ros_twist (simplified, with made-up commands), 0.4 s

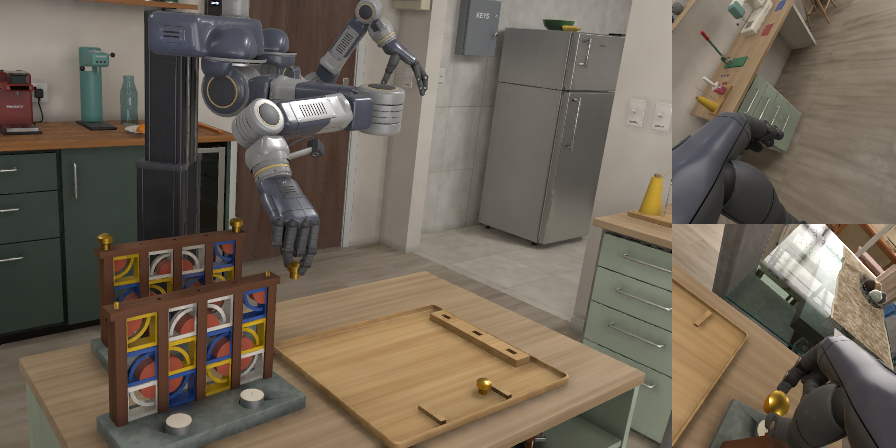R 274 -556 234, 0 -1 -100, 66 -75 1, 11, tips 15 29 124, 15 65 125, 7 44 63, -10 41 58, -21 39 53. L 430 383 444, 0 0 -100, -100 0 0, 96, tips 15 12 123, 21 -106 124, 4 -106 125, -13 -107 122, -28 -104 102. Base. Camera 402 -1561 604, -6 96 -28, 99 9 7

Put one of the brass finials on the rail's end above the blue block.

right_twist: {linear: {x: -0.099, y: 0.014, z: 0.033}, angular: {x: 0.00, y: -0.01, z: 0.12}}
right_gripper: {position: 0.000}
right_thumb: {thumb_x: 0.000, thumb_y: 0.000, thumb_z: 0.000}
right_index: {index_x: 0.000, index_y: 0.000, index_z: 0.000}
right_middle: {middle_x: 0.000, middle_y: 0.000, middle_z: 0.000}
right_ring: {ring_x: 0.000, ring_y: 0.000, ring_z: 0.000}
right_little: {little_x: 0.000, little_y: 0.000, little_z: 0.000}
left_twist: {linear: {x: -0.001, y: 0.000, z: 0.000}, angular: {x: 0.00, y: 0.00, z: 0.00}}
left_gripper: {position: 0.096}
left_thumb: {thumb_x: 0.000, thumb_y: 0.000, thumb_z: 0.000}
left_index: {index_x: 0.000, index_y: 0.000, index_z: 0.000}
left_middle: {middle_x: 0.000, middle_y: 0.000, middle_z: 0.000}
left_ring: {ring_x: 0.000, ring_y: 0.000, ring_z: 0.000}
left_little: {little_x: 0.000, little_y: 0.000, little_z: 0.000}
cmd_vel: {linear: {x: 0.000, y: 0.000}, angular: {z: 0.000}}
